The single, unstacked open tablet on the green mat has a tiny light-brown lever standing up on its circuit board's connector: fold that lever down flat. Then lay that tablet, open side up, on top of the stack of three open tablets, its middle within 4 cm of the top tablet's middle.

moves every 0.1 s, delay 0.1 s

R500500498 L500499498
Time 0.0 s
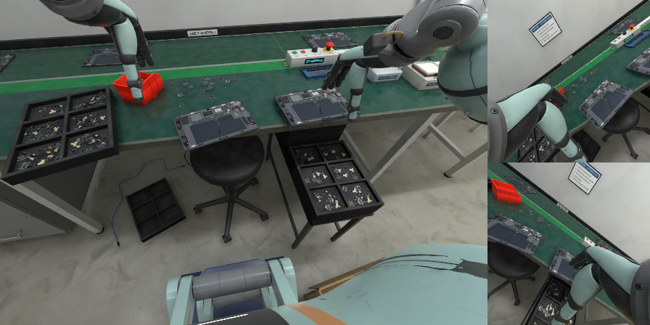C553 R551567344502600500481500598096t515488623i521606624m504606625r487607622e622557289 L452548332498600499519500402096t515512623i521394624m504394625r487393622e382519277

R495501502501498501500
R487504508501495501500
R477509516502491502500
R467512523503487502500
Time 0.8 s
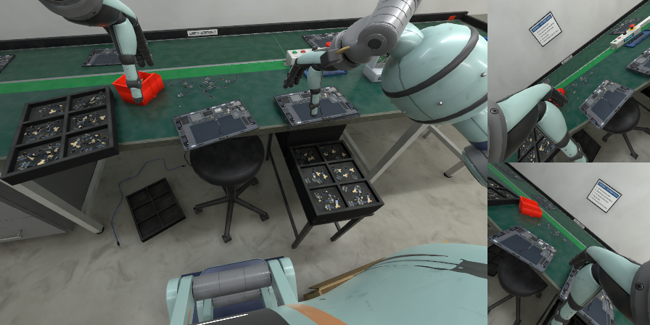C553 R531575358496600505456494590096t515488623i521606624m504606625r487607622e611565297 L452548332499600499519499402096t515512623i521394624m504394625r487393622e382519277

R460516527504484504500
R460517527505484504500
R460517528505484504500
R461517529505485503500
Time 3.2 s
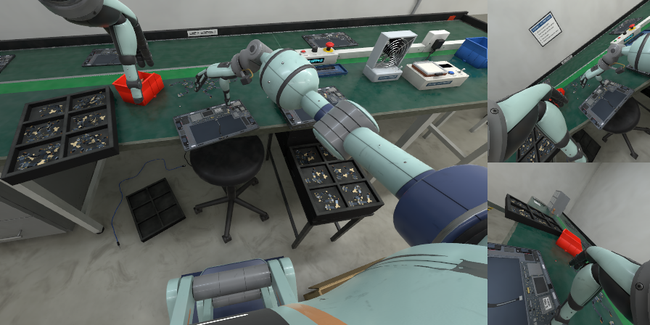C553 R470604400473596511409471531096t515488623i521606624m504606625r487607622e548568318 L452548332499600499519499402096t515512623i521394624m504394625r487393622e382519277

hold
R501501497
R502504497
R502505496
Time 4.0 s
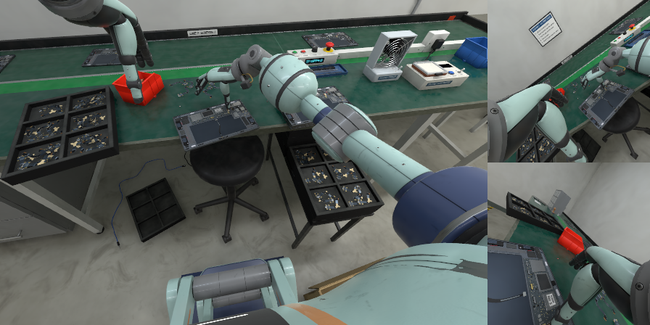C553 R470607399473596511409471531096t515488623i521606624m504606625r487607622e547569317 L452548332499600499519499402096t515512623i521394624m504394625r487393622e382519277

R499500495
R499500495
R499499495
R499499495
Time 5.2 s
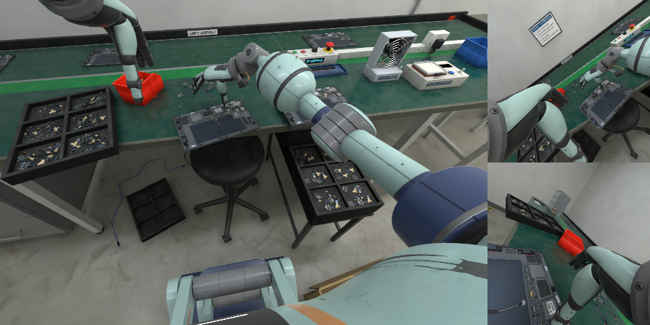C553 R468604398473596511409471531096t515487623i521606624m504606625r487607622e547569317 L452548332499600499519499402096t515512623i521394624m504394625r487393622e382519277

hold
hold
hold
R502502500
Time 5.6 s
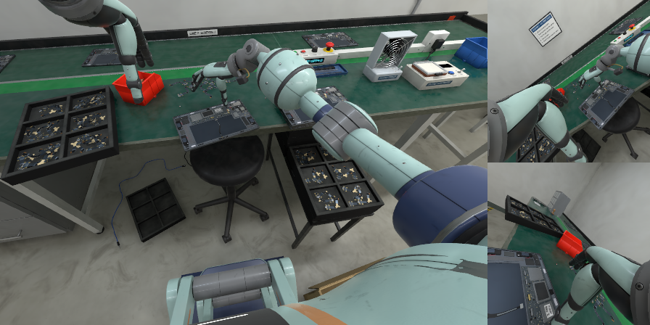C553 R468603398473596511409471531096t515487623i521606624m504606625r487607622e547568318 L452548332499600499519499402096t515512623i521394624m504394625r487393622e382519277

R503505502
R504507500
R503507498
R502505496
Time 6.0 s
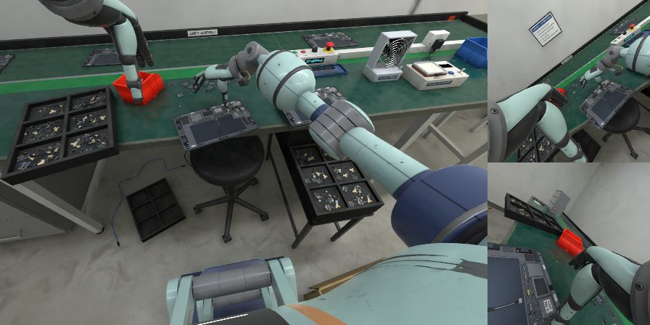C553 R468606400473596510409471531096t515487623i521606624m504606625r487607622e545568318 L452548332499600499519499402096t515512623i521394624m504394625r487393622e382520277

R500501495
R500500494
R499499494
R499499495
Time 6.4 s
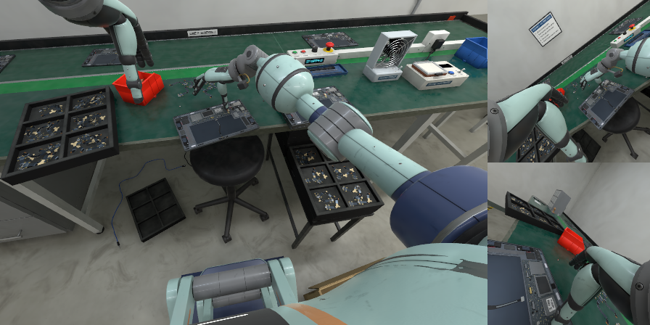C553 R468607400473596511409471531096t515487623i521606624m504606625r487607622e545568317 L452548332499600499519499402096t515512623i521394624m504394625r487393622e382520277

R499499495
R499498494
R498498494
R499497495
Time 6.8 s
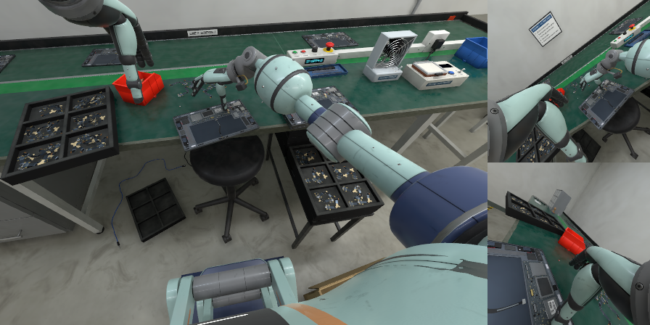C553 R467608399473596511409471531096t515487623i521606624m504606625r487607622e545569317 L452548332499600499519499402096t515512623i521394624m504394625r487393622e382519277

R499496495
R500493495
R500490495
R501486496
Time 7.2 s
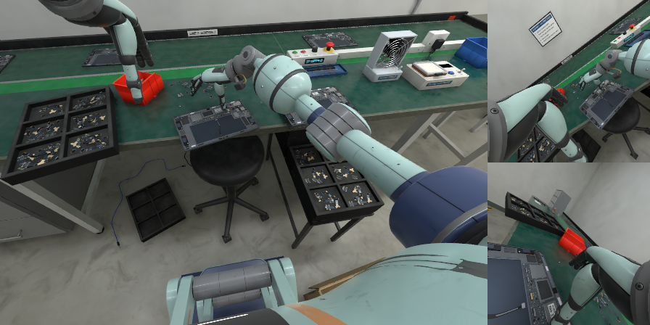C553 R466606399473596511409471531096t515487623i521606624m504606625r487607622e545568317 L452548332499600499519499402096t515512623i521394624m504394625r487393622e382519277

R502484496
R502488496
hold
hold
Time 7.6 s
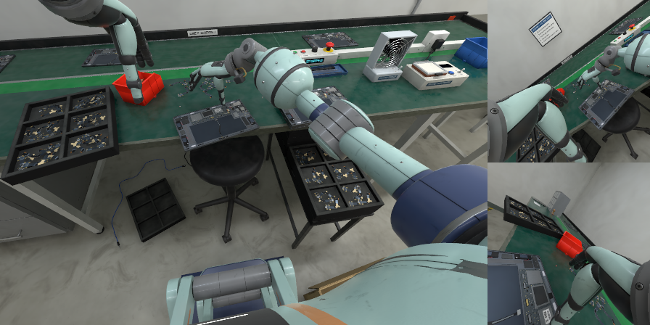C553 R466602399473596511409471531096t515487623i521606624m504606625r487607622e545567318 L452548332499600499519499402096t515512623i521394624m504394625r487393622e382520277

hold
R505503499
R508507500
R508509500
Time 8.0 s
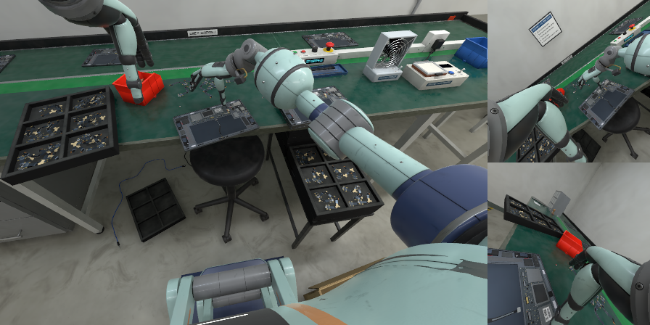C553 R467604399473596511409471531096t515487623i521606624m504606625r487607622e545567318 L452548332499600499519499402096t515512623i521394624m504394625r487393622e382520277

R506509498
R503506496
R502503495
R500500495
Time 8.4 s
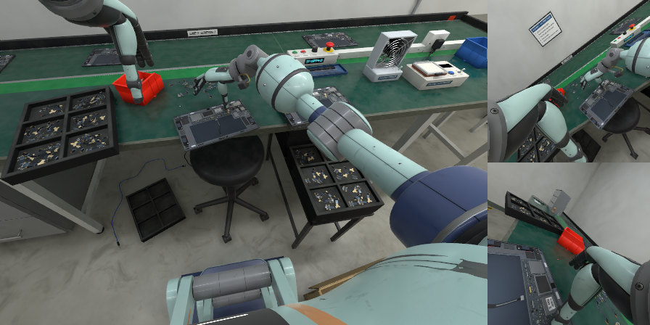C553 R468607400473596511409471531096t515487623i521606624m504606625r487607622e545568317 L452548332499600499519499402096t515512623i521394624m504394625r487393622e382519277

R499500495
R498499495
R498499494
R498499494
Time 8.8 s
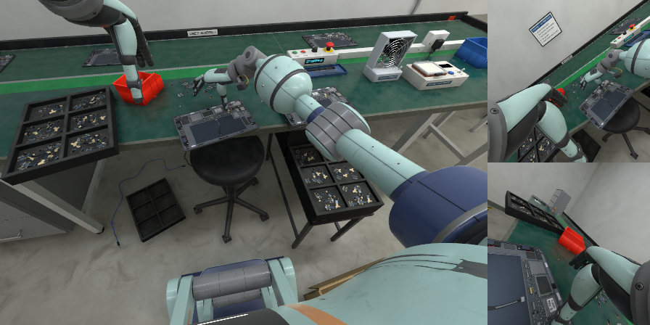C553 R467608400473596511409471531096t514487623i521606624m504606625r487607622e544568317 L452548332499600499519499402096t515512623i521394624m504394625r487393622e382520277

R499498494t501502501
R499498494
R500497495
R501494496
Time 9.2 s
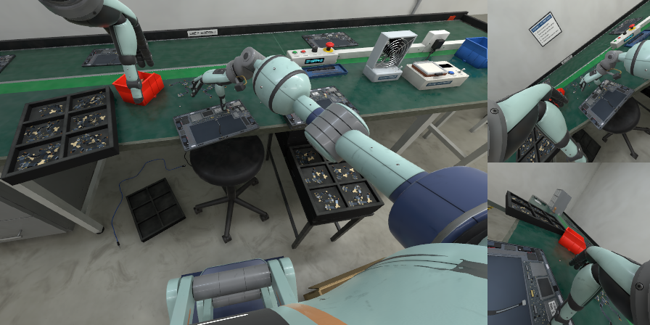C553 R466608399473596511409471531096t515488623i521606624m504606625r487607622e544569317 L452548332499600499519499402096t515512623i521394624m504394625r487393622e382519277

R501490496
R501486496t500499500
R501484496
R501488497
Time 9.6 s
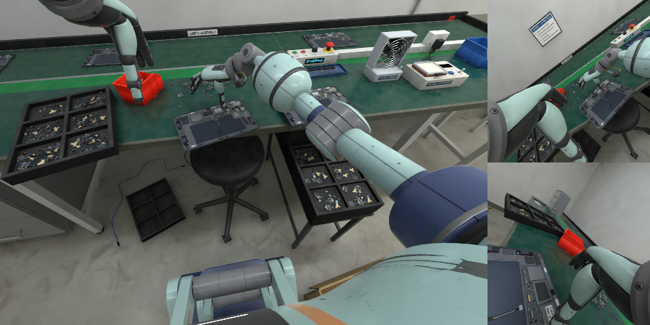C553 R466605399473596511409471531096t515488623i521606624m504606625r487607622e544568317 L452548332499600499519499402096t515512623i521394624m504394625r487393622e382519277

hold
hold
hold
R503498491504497497500t500505501i500497501m500497500r500497500
